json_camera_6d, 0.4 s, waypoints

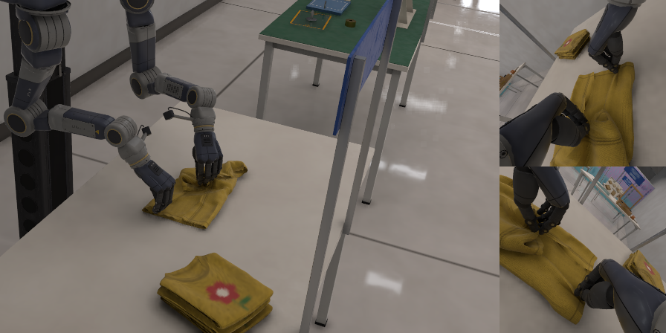R -247 106 1817, -11 86 49, 95 23 -20, 0, tips 13 51 122, 22 45 124, 3 45 125, -12 46 122, -28 49 109. L -145 36 1931, -12 86 49, -30 -50 81, 0, tips 17 -45 122, 18 -56 126, 5 -51 124, -12 -47 122, -28 -49 110. Base. Camera 1051, 11 -86 -50
{"right": {"position": [-0.247, 0.106, 1.817], "rotation": [0.292, -0.447, 0.846, 0.950, 0.235, -0.204], "gripper": 0.000, "thumb": [0.013, 0.051, 0.122], "index": [0.022, 0.045, 0.124], "middle": [0.003, 0.045, 0.125], "ring": [-0.012, 0.046, 0.122], "little": [-0.028, 0.049, 0.109]}, "left": {"position": [-0.145, 0.036, 1.931], "rotation": [-0.946, 0.054, -0.319, -0.302, -0.504, 0.809], "gripper": 0.000, "thumb": [0.017, -0.045, 0.122], "index": [0.018, -0.056, 0.126], "middle": [0.005, -0.051, 0.124], "ring": [-0.012, -0.047, 0.122], "little": [-0.028, -0.049, 0.110]}, "base": [0.000, 0.000, 0.000]}

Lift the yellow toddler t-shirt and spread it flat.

{"right": {"position": [-0.247, 0.100, 1.814], "rotation": [0.291, -0.447, 0.846, 0.951, 0.235, -0.204], "gripper": 0.000, "thumb": [0.018, 0.074, 0.109], "index": [0.018, 0.031, 0.117], "middle": [0.005, 0.038, 0.121], "ring": [-0.012, 0.047, 0.122], "little": [-0.027, 0.049, 0.109]}, "left": {"position": [-0.142, -0.002, 1.925], "rotation": [-0.917, 0.096, -0.387, -0.383, -0.477, 0.791], "gripper": 0.000, "thumb": [0.019, -0.068, 0.110], "index": [0.020, -0.037, 0.118], "middle": [0.005, -0.044, 0.121], "ring": [-0.012, -0.047, 0.122], "little": [-0.028, -0.049, 0.110]}, "base": [0.000, 0.000, 0.000]}
